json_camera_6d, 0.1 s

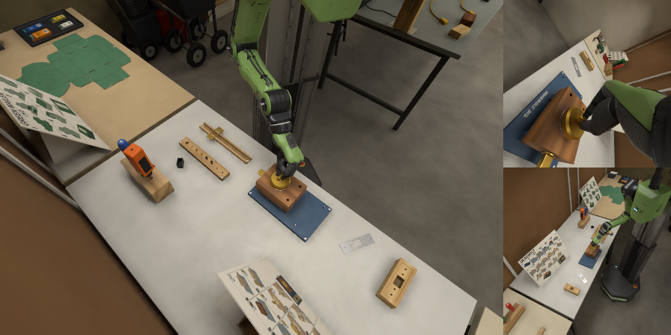R 95 22 793, -30 77 57, 70 58 -41, 0, tips 15 36 124, 16 55 126, 6 43 67, -10 42 59. Base. Camera 806, 1 -54 -84
{"arm": {"position": [0.095, 0.022, 0.793], "rotation": [0.645, -0.278, 0.712, 0.705, 0.578, -0.412], "gripper": 0.000, "thumb": [0.015, 0.036, 0.124], "index": [0.016, 0.055, 0.126], "middle": [0.006, 0.043, 0.067], "ring": [-0.010, 0.042, 0.059]}, "base": [0.000, 0.000, 0.000]}

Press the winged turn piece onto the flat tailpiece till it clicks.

{"arm": {"position": [0.094, 0.020, 0.790], "rotation": [0.644, -0.279, 0.712, 0.705, 0.577, -0.413], "gripper": 0.000, "thumb": [0.016, 0.044, 0.122], "index": [0.018, 0.046, 0.123], "middle": [0.006, 0.043, 0.067], "ring": [-0.010, 0.042, 0.059]}, "base": [0.000, 0.000, 0.000]}
